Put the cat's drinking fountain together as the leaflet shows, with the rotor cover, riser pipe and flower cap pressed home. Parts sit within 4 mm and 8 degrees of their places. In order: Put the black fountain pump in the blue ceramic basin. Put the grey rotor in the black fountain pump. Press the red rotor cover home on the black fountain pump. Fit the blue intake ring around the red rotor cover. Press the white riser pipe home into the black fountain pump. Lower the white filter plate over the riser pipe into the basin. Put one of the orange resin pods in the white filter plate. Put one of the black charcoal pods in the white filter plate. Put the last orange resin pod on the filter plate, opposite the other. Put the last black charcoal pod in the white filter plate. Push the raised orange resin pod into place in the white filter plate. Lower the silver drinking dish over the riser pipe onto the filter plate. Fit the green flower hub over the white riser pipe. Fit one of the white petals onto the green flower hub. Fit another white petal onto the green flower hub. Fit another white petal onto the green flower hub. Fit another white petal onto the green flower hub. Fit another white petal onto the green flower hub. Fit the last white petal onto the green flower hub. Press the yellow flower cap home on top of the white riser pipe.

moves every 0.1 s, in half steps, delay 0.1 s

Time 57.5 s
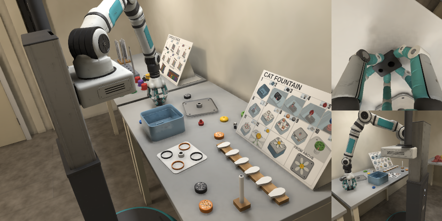C527 R468664615500600501599500489036t500477646i535489646m515523646r485523645l466489646e452511568

Rr510482490l523506490
Rm491482490
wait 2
R499478497r509482490
R499454497
R499428496500498500500
R500414487m492481490r508482491
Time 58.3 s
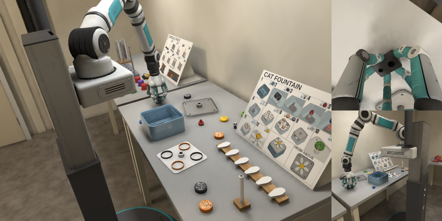C527 R467657615500600501599500490036t500477646i535489646m515523646r485523645l466489646e451504565

R504416468500494500500
R505426445498488499500
R508436429498486499500
R509446419500484500500
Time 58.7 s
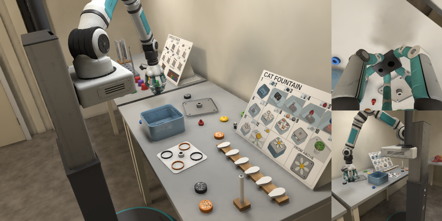C527 R468640607500600500600500496036t500477646i535489646m515523646r485523645l466489646e450489554

R507458412499482502500t500516492i477506490m493481490r507481491l523506490
R506468409497482501500
R505482407498480499500
R504492404500480500500
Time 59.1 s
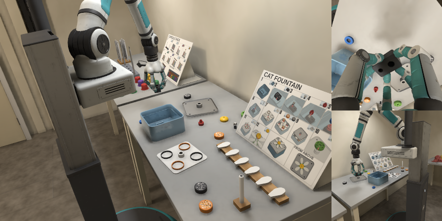C527 R470632588500600500600500509036t500477646i535489646m515523645r485523645l466489646e451478543

R502498402500482500500m494481491r506482491
R504498403498482499500
R502498404498480499500
R502498404500480500500
